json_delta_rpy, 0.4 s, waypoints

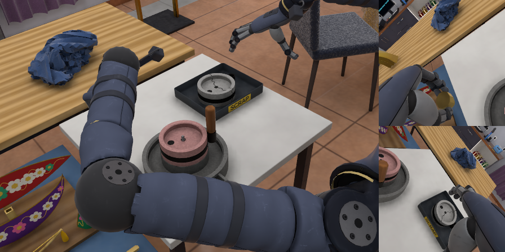R 521 -112 241, 0 0 -100, 88 48 0, 96, tips 15 -36 107, 21 129 107, 4 130 108, -13 131 104, -31 125 84. L 617 293 208, 0 0 -100, -100 -7 0, 25, tips 15 -25 124, 24 -66 126, 6 -66 125, -10 -43 56, -22 -42 51. Camera -87 582 785, 62 -44 -65, -63 -77 -8

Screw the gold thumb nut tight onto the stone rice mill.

{"right": {"position": {"x": 0.4, "y": 0.7, "z": 0.6}, "rotation": {"roll": 0.0, "pitch": 0.0, "yaw": -0.1}, "thumb": {"thumb_x": -0.1, "thumb_y": -0.2, "thumb_z": -0.1}, "index": {"index_x": -0.7, "index_y": 0.0, "index_z": -0.6}, "middle": {"middle_x": 0.0, "middle_y": 0.0, "middle_z": -0.1}, "ring": {"ring_x": 0.1, "ring_y": -0.9, "ring_z": 0.6}, "little": {"little_x": 0.2, "little_y": -0.1, "little_z": 0.0}}, "left": {"position": {"x": -23.4, "y": -33.8, "z": -1.6}, "rotation": {"roll": -0.1, "pitch": 0.2, "yaw": 25.4}, "grip": 0.11, "thumb": {"thumb_x": 1.6, "thumb_y": -19.9, "thumb_z": -5.9}, "index": {"index_x": -1.9, "index_y": 11.3, "index_z": -3.2}, "middle": {"middle_x": -0.1, "middle_y": 8.7, "middle_z": -2.8}, "ring": {"ring_x": -0.1, "ring_y": -0.3, "ring_z": -0.2}, "little": {"little_x": 0.4, "little_y": 0.0, "little_z": 0.0}}}
